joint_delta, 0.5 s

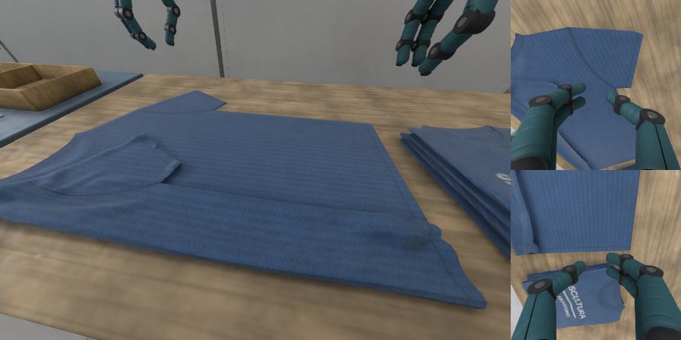R joints 93 36 -71 71 91 -92 41, 541 -83 168, 0 0 -100, 98 22 0, 29, tips 0 -24 146, 12 23 147, -12 23 147. L joints 68 64 -42 75 -100 102 2, 526 391 169, 0 0 -100, 94 -33 0, 29, tips 0 23 145, 12 -23 147, -12 -23 147. Torso joints 487. Base. Head 22 45. Camera 184 30 227, 66 27 -71, 37 -93 0

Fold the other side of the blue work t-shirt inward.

R491522609581423432548499t500500500i500500500m500500500 L529561506570531485533501t500500500i500500500m500500499 T469 B500500500
